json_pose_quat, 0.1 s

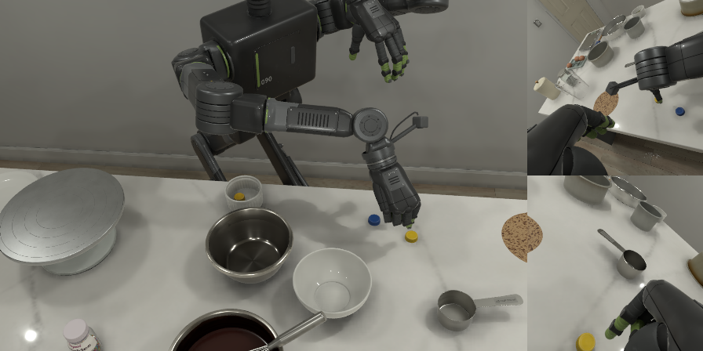R 673 -87 61, 6 12 -99, 95 -30 2, 27, tips 18 5 125, 17 53 126, 5 40 64, -10 38 59, -22 38 54. L 437 22 281, 0 0 -100, -100 0 0, 96, tips 15 12 123, 21 -106 124, 4 -106 125, -13 -107 122, -28 -104 102. Camera 1150 -657 884, -65 35 -68, 55 83 -11
{"right": {"position": [0.673, -0.087, 0.061], "rotation": [0.030, -0.803, -0.592, -0.059], "gripper": 0.027, "thumb": [0.018, 0.005, 0.125], "index": [0.017, 0.053, 0.126], "middle": [0.005, 0.040, 0.064], "ring": [-0.010, 0.038, 0.059], "little": [-0.022, 0.038, 0.054]}, "left": {"position": [0.437, 0.022, 0.281], "rotation": [0.000, 0.707, -0.707, -0.001], "gripper": 0.096, "thumb": [0.015, 0.012, 0.123], "index": [0.021, -0.106, 0.124], "middle": [0.004, -0.106, 0.125], "ring": [-0.013, -0.107, 0.122], "little": [-0.028, -0.104, 0.102]}}

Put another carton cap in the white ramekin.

{"right": {"position": [0.691, -0.077, 0.045], "rotation": [0.034, -0.793, -0.604, -0.072], "index": [0.016, 0.056, 0.127], "middle": [0.005, 0.040, 0.065], "little": [-0.021, 0.038, 0.054]}, "left": {"position": [0.436, 0.022, 0.282]}}
